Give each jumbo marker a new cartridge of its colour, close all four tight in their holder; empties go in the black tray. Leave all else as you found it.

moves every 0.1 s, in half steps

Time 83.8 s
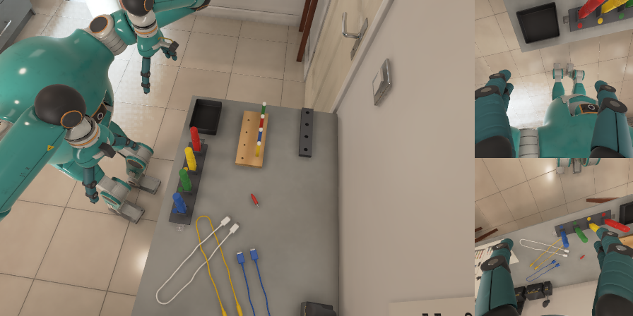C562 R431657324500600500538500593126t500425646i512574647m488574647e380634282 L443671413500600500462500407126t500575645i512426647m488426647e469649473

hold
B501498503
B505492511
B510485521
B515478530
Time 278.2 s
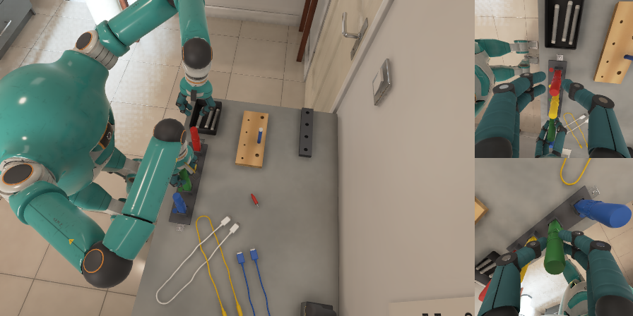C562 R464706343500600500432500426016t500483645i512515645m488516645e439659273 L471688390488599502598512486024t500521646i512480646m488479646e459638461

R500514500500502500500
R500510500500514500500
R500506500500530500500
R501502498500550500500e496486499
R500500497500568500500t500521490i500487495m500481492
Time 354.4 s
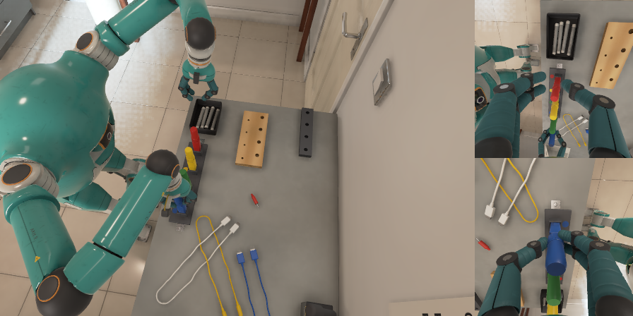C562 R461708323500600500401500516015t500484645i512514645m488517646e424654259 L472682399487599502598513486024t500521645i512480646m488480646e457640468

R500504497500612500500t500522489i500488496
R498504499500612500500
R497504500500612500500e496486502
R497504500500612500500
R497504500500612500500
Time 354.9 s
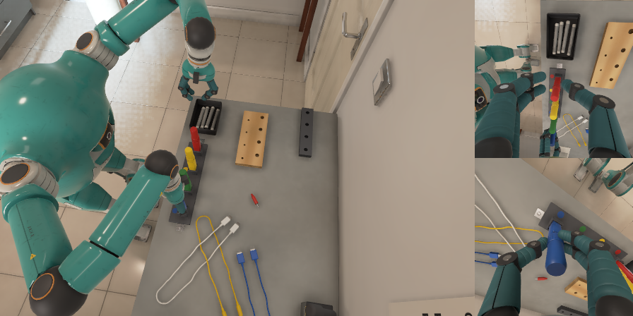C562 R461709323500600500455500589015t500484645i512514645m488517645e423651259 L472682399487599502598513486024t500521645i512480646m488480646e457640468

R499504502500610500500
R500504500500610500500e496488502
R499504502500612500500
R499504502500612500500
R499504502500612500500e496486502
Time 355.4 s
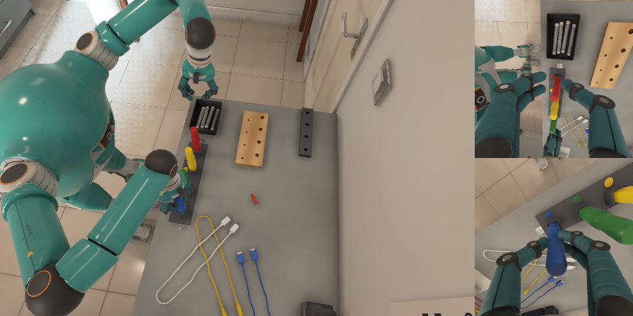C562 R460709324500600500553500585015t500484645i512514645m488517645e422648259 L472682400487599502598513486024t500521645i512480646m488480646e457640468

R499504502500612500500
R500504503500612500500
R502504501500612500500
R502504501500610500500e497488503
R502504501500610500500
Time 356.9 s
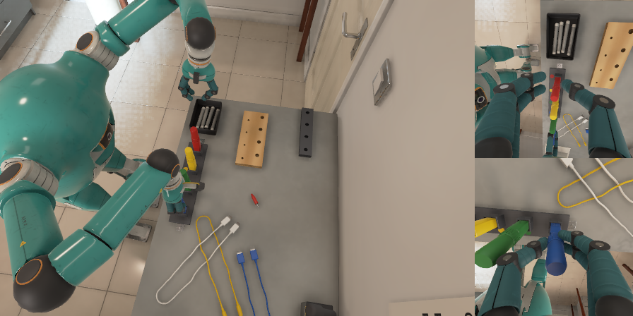C562 R461709324500600500499500400015t500484645i512514646m488517645e421641262 L472682399487599502598513486024t500521645i512480646m488480646e457640468

hold
hold
R500502500500498500500t500517493i500491497m500483493
R499500502500488500500t500506498i500497499m500494498
R497500500500454500500t500499500i500501500m500501500
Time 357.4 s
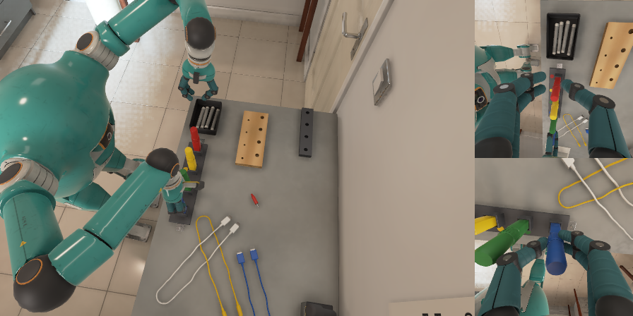C562 R461709325500600500507500400016t500483645i512515646m488518646e421641262 L472682399487599502598513486024t500521645i512480646m488480646e457640468

R497500500500418500500t500498500i500502500m500502500e501506498
R497500500502400501500t500497500i500503500m500503500
R497500500500392500500t500496500i500504500m500504500
R498500499500390500500e501508496
R498500499500390500500m500501500
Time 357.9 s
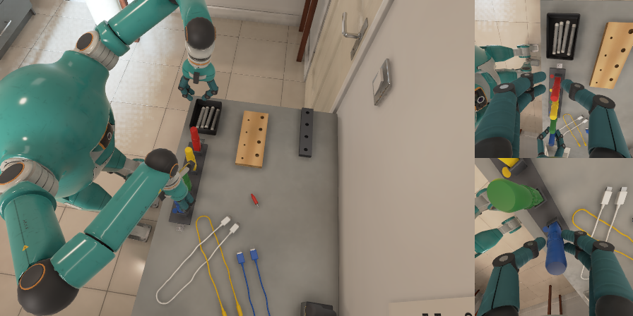C562 R461709324500600500586500450026t500478645i512520646m488523646e421643261 L472682399487599502598513486024t500521645i512480646m488480646e457640468

R500500497500390500500t500498500i500503500
R500502497500390500500t500498500e501510496
R500500497500390500500i500503500
R498500499500390500500i500502501m500501501
R498502499500390500500
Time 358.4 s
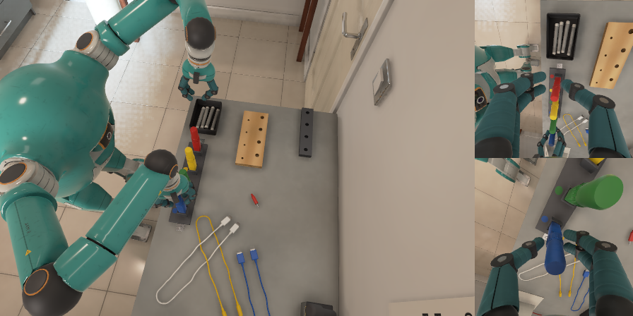C562 R460709324500600500587500549030t500476645i512523646m488523646e422647260 L472682399487599502598513486024t500521645i512480646m488480646e457640468

R500500497500388500500t500499500e501508498
R501500498500390500500
R503498500500390500500
R503500500498390499500e504506501
R503500497498390499500
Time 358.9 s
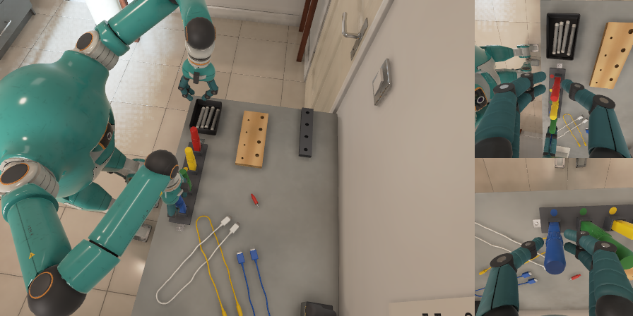C562 R461709323500600500501500600031t500475645i512524647m488524647e423649259 L472682399487599502598513486024t500521645i512480646m488480646e457640468

R501500498500388500500
R503500500500390500500e503508500
R503500500500390500500
R502500501500390500500
R502500501500390500500
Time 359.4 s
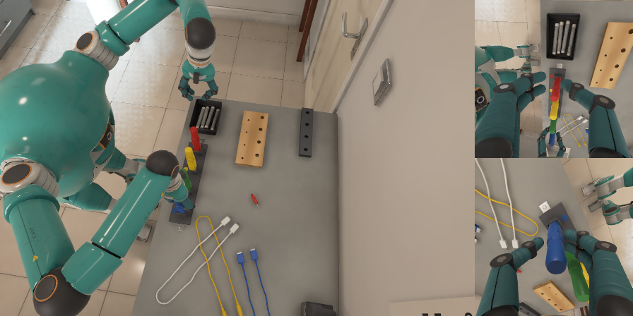C562 R461709323500600500414500551031t500475645i512524647m488524647e423653259 L472682399487599502598513486024t500521645i512480646m488480646e457640468

R503500503500390500500e504506501
R500502503500390500500
R500500503500390500500
R500500503500390500500e504508501
R502500501500398500500
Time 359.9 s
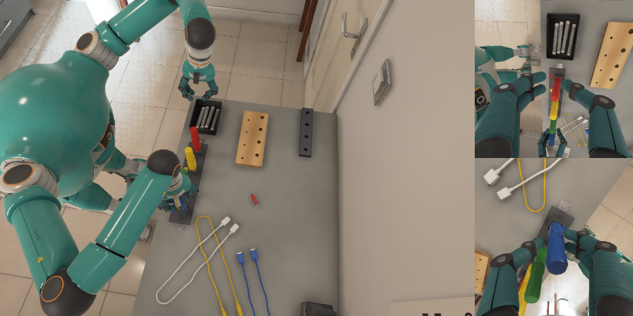C562 R461709324500600500412500452031t500475645i512524647m488524647e425655259 L472682399487599502598513486024t500521645i512480646m488480646e457640468

R502500501500434500500
hold
hold
hold
Rt500504500i500494500m500495500
R498500499500502500500
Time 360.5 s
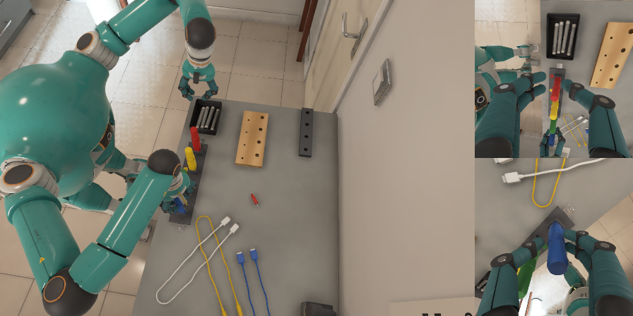C562 R462709324500600500423500437027t500477645i512521647m488522647e425656259 L472682399487599502598513486024t500521645i512480646m488480646e457640468

R497500500500506500500t500504501i500494500m500495500
R499500502500516500500t500504501i500496500m500495500
R500500500500546500500t500505500m500496500
R501500498500576500500t500508497i500493498m500493498
R501500496500596500500t500516493i500486495m500486495e493484499
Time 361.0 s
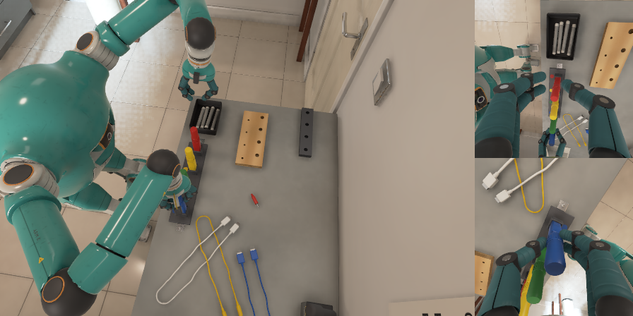C562 R461709324500600500403500474018t500482646i512516647m488518647e425656259 L472682399487599502598513486024t500521645i512480646m488480646e457640468

R501500496498606499500t500518491i500484493m500484493
R500500497498610499500t500515494i500487495m500487495
R498500499500610500500t500513494i500489495m500488495
R498500499500612500500i500489496e494486501
R498500499500612500500
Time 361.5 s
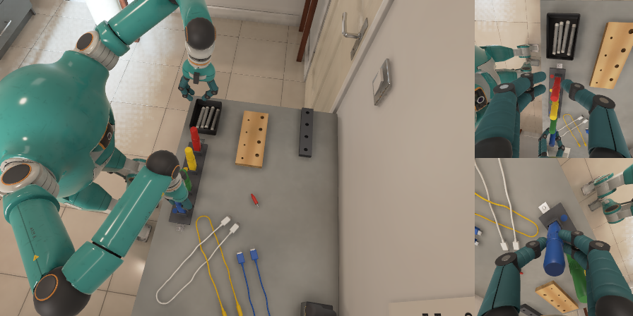C562 R461709323500600500429500570017t500482645i512515646m488516646e424652259 L472682399487599502598513486024t500521645i512480646m488480646e457640468

R500498500500610500500t500516493i500488495m500488495
R500498500500610500500t500518493i500487495m500486495
R497500500500610500500t500518492i500486494e494486501
R497500500500610500500m500485494
R499500502500610500500
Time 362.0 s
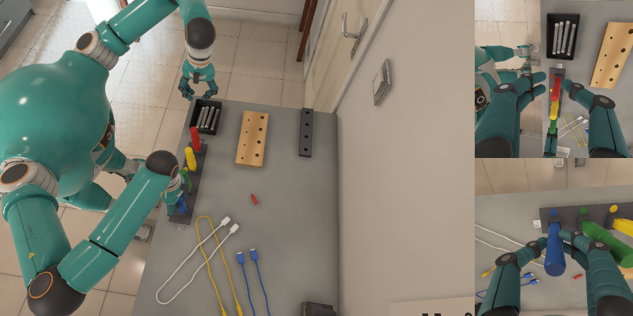C562 R461709323500600500525500597016t500482645i512515646m488516646e422649259 L472682399487599502598513486024t500521645i512480646m488480646e457640468

R499500502500610500500e497488503
R499500502500610500500
R499498502500610500500
R499500502500612500500e497488503
R499500502500610500500
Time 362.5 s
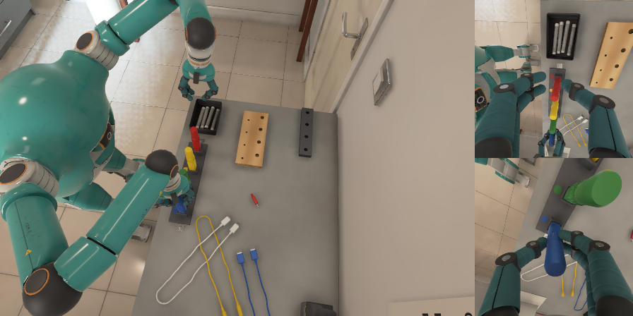C562 R460709324500600500596500527016t500482645i512515646m488516646e422647260 L472682399487599502598513486024t500521645i512480646m488480646e457640468

R500500503500610500500
R500500503500610500500e498486506
R502502501500610500500
R500500503500610500500
R502500501500612500500
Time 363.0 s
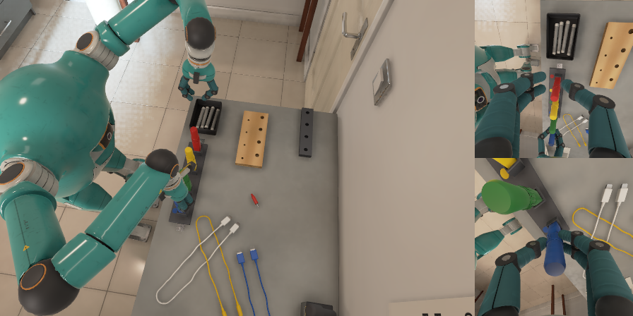C562 R461709324500600500572500430016t500482645i512515646m488516646e422644261 L472682399487599502598513486024t500521645i512480646m488480646e457640468

R502500501500610500500e496484505
R502498501500610500500
R503498500500602500500
R501500498500564500500
R500500500500522500500
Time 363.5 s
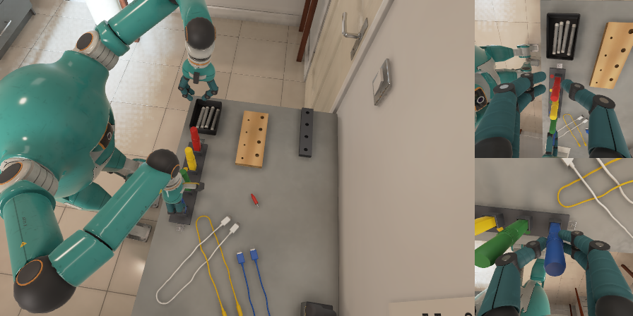C562 R461709324500600500500500400016t500482645i512515646m488516646e421641262 L472682399487599502598513486024t500521645i512480646m488480646e457640468

R500500500500504500500
hold
Rt500514495i500489496m500489496
R500498500500498500500t500505499i500496499m500496499
R499498502500488500500t500499500i500501500m500501500
R499500502500454500500t500498500i500502500m500502500
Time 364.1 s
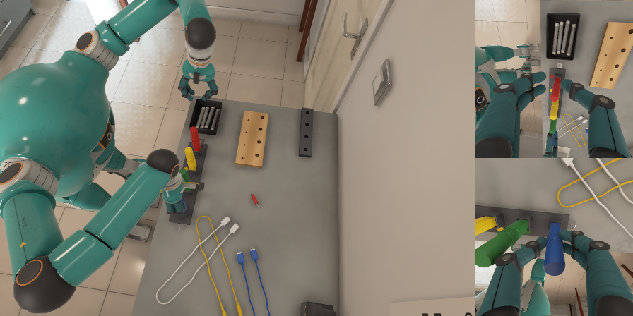C562 R461709324500600500503500400018t500481646i512516646m488517646e421641262 L472682399487599502598513486024t500521645i512480646m488480646e457640468

R497500500500418500500t500497500i500503500m500503500e501504498
R497500500500400500500t500496500i500504500m500504500
R498500499500394500500t500496500i500506500m500505500
R498502499500390500500t500498500e501510496
R500500500500390500500t500499500m500502500
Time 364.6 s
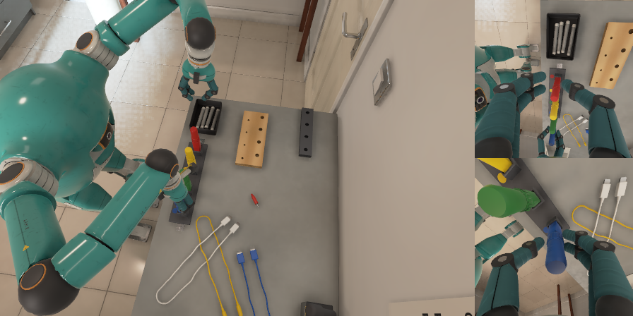C562 R460709324500600500581500441029t500476646i512522647m488523646e422644261 L472682399487599502598513486024t500521645i512480646m488480646e457640468

R498500499500390500500
R498500499500390500500e499510494
R500500497500388500500
R500500497500390500500
R500500497500390500500e500506497
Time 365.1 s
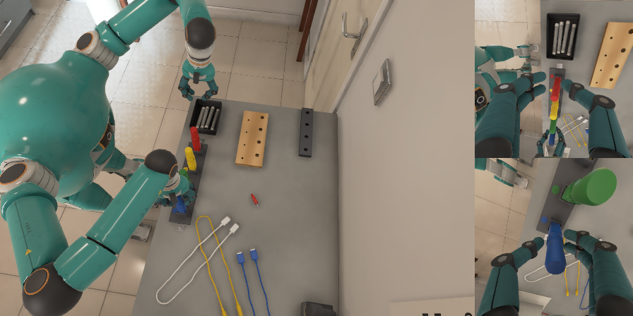C562 R460709324500600500591500540030t500476646i512523647m488523646e422647260 L472682399487599502598513486024t500521645i512480646m488480646e457640468

R503500497500390500500
R503500497500390500500
R501502498500390500500
R501500498500390500500e503508500
R501500498500388500500
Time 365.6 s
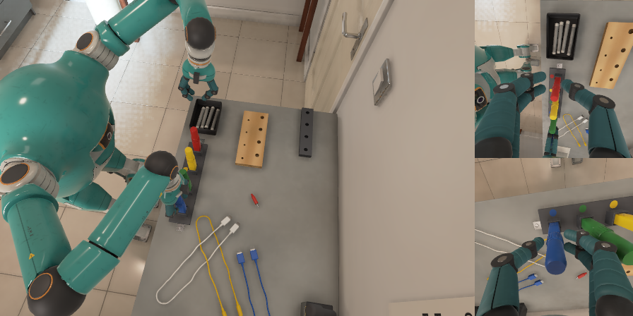C562 R461709323500600500512500599030t500476646i512523647m488523646e422650259 L472682399487599502598513486024t500521645i512480646m488480646e457640468

R502500501500388500500
R502500501500390500500e504508501
R502500501500390500500
R502500501498390499500
R502500501498390499500e506508502
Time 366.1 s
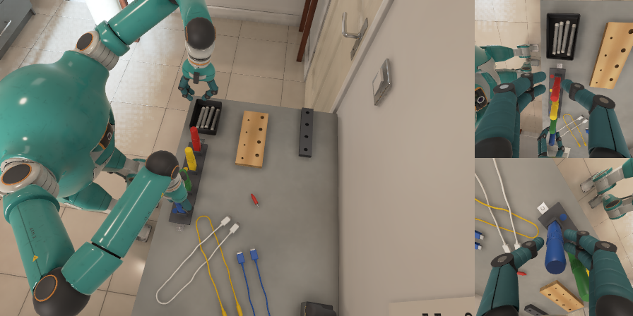C562 R461709323500600500420500560030t500476646i512523647m488523646e424653259 L472682399487599502598513486024t500521645i512480646m488480646e457640468

R502500501500390500500
R500500503500390500500
R500500503500390500500e504508501
R502500501500390500500
R502500501500398500500
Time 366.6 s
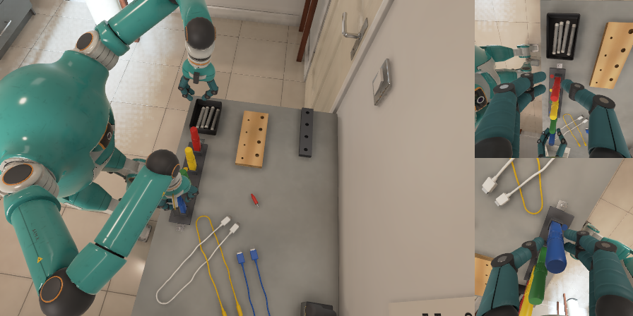C562 R461709324500600500408500461030t500476646i512523647m488523646e425655259 L472682399487599502598513486024t500521645i512480646m488480646e457640468

R499502502500436500500
R500500500500476500500
R500500500
hold
Rt500504500i500496500m500496500
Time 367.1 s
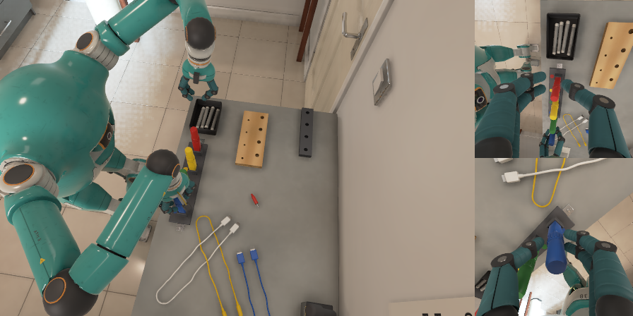C562 R461709324500600500423500436030t500476646i512523647m488523646e425657259 L472682399487599502598513486024t500521645i512480646m488480646e457640468

R500500500500502500500t500505500i500495500m500495500
R500500500500504500500t500505500i500495500
R500500500500506500500t500505500i500495500m500495500
R500500500500514500500t500504499i500497499m500497499e497492500
R501500498500546500500t500515494i500488496m500488496
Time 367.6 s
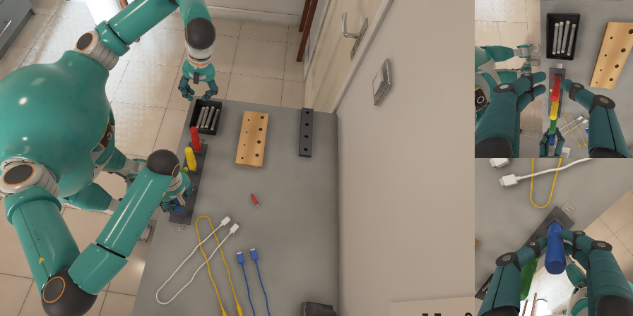C562 R461709324500600500417500445019t500482646i512518646m488518646e425656259 L472682399487599502598513486024t500521645i512480646m488480646e457640468

R500498497500578500500t500525487i500480492m500480492
R500498497500596500500t500525487i500481492m500480492e496490499
R500500497500606500500t500524488
R500500497500610500500t500522490i500482493m500482493e494486501
R500500497500610500500t500521490i500483493
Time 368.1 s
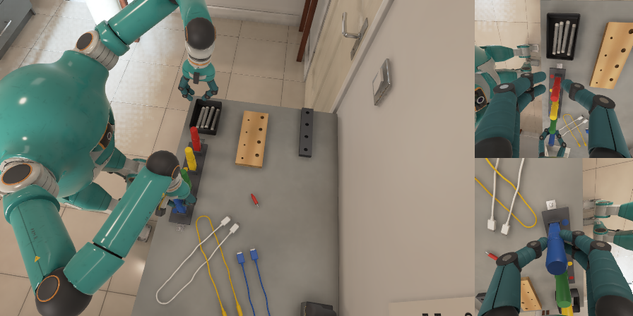C562 R461709323500600500406500535016t500484644i512516646m488517646e424653259 L472682399487599502598513486024t500521645i512480646m488480646e457640468

R501498498500610500500
R498500499500610500500m500483493e496488502
R498500499500612500500t500520491i500484494
R497498500500610500500
R497500500500610500500e497488503
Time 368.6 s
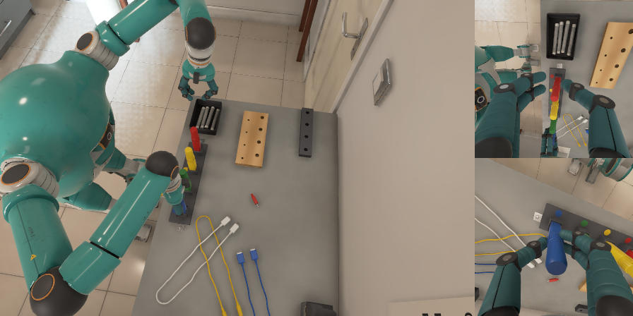C562 R461709323500600500483500599016t500484645i512516646m488517646e423651259 L472682399487599502598513486024t500521645i512480646m488480646e457640468

R497500500500612500500
R497500500500612500500
R497500500500610500500e497490503
R499500502500610500500
R499500502500610500500
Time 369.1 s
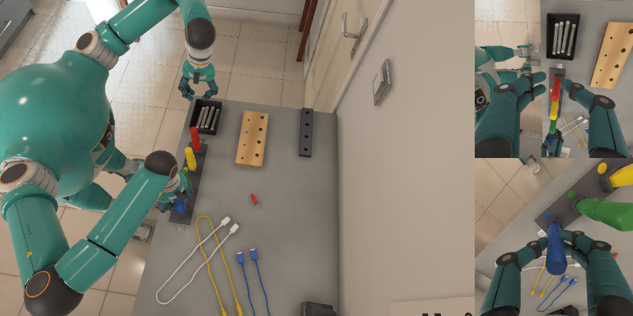C562 R460709323500600500577500564016t500484645i512516646m488517646e422648259 L472682399487599502598513486024t500521645i512480646m488480646e457640468

R499500502500610500500e499486507
R500500503500610500500
R500500503500612500500
R500500503500612500500e499488504
R500500503500610500500
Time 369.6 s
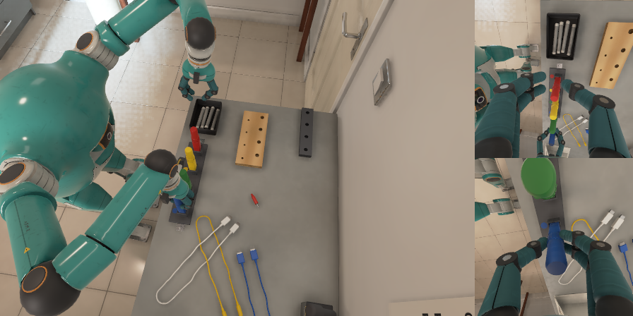C562 R460709324500600500594500466016t500484645i512516646m488517646e422645260 L472682399487599502598513486024t500521645i512480646m488480646e457640468

R503500503500610500500
R502500501500612500500e498486506
R502500501500610500500
R502500501500610500500
R503500500501602498500e496488505
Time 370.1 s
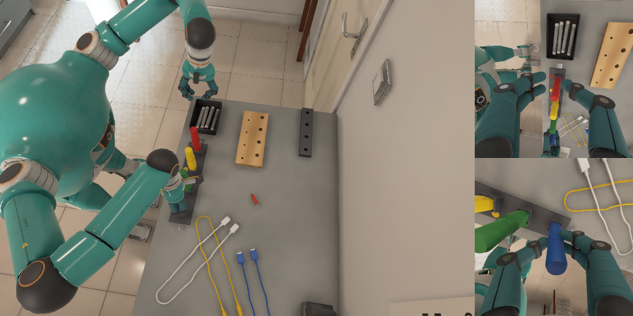C562 R461709324500600500518500402016t500484645i512516646m488517646e421642262 L472682399487599502598513486024t500521645i512480646m488480646e457640468

R503500500501564498500
R500498500500524500500
hold
hold
R500500500500496500500t500515494i500488496m500488496
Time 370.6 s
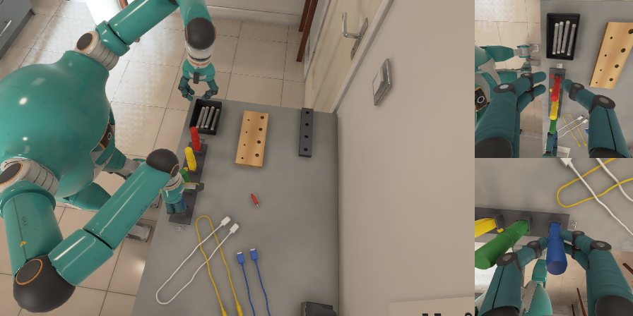C562 R461709324500600500499500400016t500484645i512516646m488517646e421641262 L472682399487599502598513486024t500521645i512480646m488480646e457640468

R500500500500488500500t500505498i500496499m500496499
R500500500500454500500t500499500i500501500m500501500
R497500500500420500500t500498500i500502500m500502500
R497500500500404500500t500497500i500503500m500503500e501508496
R498500499500398500500t500496500i500504500m500504500
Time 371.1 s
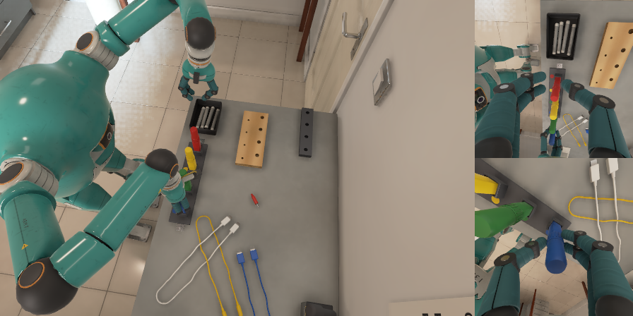C562 R461709324500600500557500418023t500480645i512520647m488520646e421643261 L472682399487599502598513486024t500521645i512480646m488480646e457640468

R498502499500398500500m500504500
R498502499500398500500e503512497
R498500499500398500500t500498500i500502500
R500498500500400500500
R498500499499400502500e503506500
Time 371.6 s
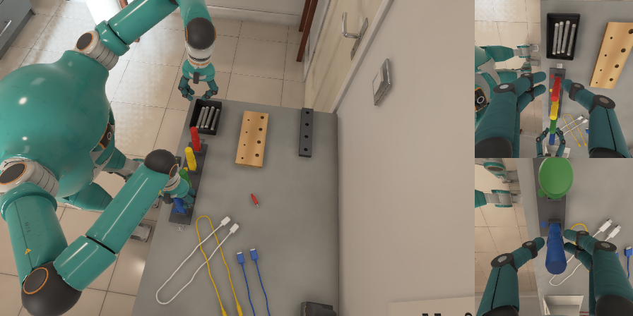C562 R460709324500600500600500499029t500476645i512523647m488523646e422646260 L472682399487599502598513486024t500521645i512480646m488480646e457640468

R500500497499398502500t500499500
R501500498500398500500
R501500498500400500500e501510496
R501500498500400500500
R501500498500398500500e501506498
